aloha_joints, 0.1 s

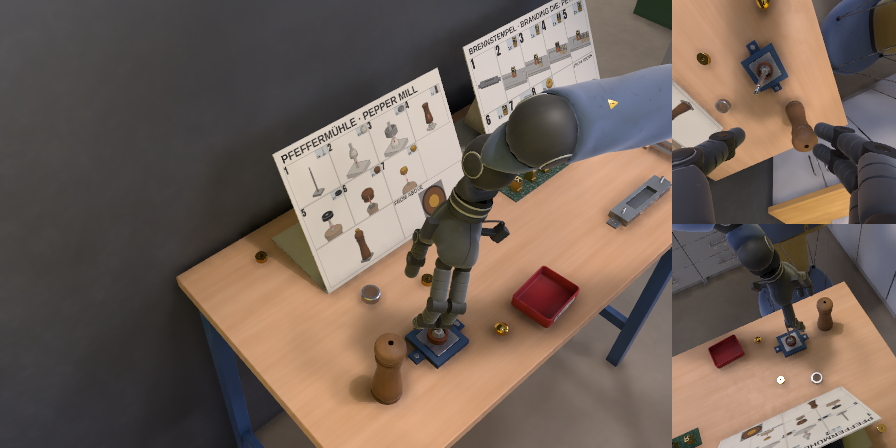R joints 140 46 -121 123 -57 30 24, 639 -156 198, 8 30 -95, -85 51 9, 89, tips 0 -62 177, 15 48 177, -15 50 178. Torso joints 529. Base. Camera 237 337 1034, 53 -43 -73, -63 -77 -1
[2.436, 0.802, -2.119, 2.155, -0.992, 0.525, 0.417, 0.58, 0.000, -0.062, 0.177, 0.015, 0.048, 0.177, -0.015, 0.050, 0.178, 0.529, 0.000, 0.000, 0.000]

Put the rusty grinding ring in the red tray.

[2.426, 0.947, -2.135, 2.170, -0.940, 0.504, 0.340, 0.45, 0.000, -0.052, 0.177, 0.015, 0.035, 0.161, -0.015, 0.038, 0.166, 0.529, 0.000, 0.000, 0.000]
